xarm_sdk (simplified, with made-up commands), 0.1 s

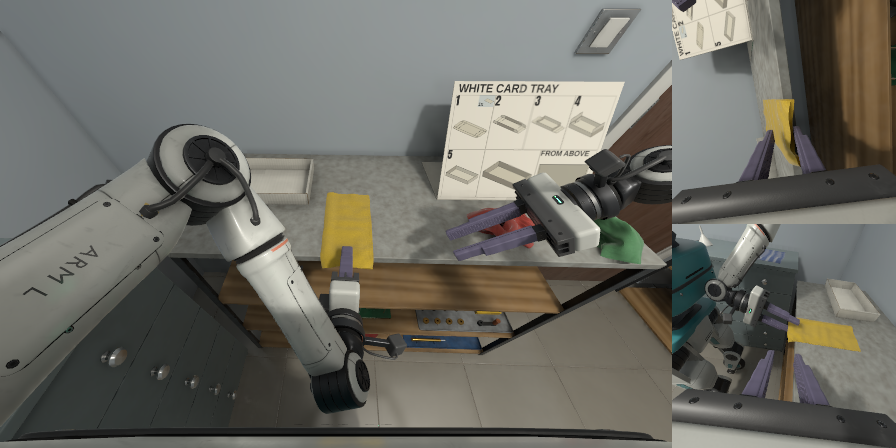R 406 -228 1009, 2 79 -61, 100 -3 -1, 36. L 436 -25 906, 94 -7 -34, -34 1 -94, 36. Base. Head 0 49. Camera 148 0 1356, 66 0 -75, 0 -100 0
right.set_servo_cartesian([406.2, -228.2, 1008.6, -179.4, -52.3, 88.1])
right.set_gripper_position(241)
left.set_servo_cartesian([436.3, -24.7, 906.2, -109.8, -1.0, -94.1])
left.set_gripper_position(238)
base.move(0.0, 0.0, 0.0)
head.move(0.0, 48.6)

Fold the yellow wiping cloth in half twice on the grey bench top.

left.set_servo_cartesian([434.1, -24.8, 908.3, -109.7, -1.1, -94.0])
head.move(0.2, 48.5)
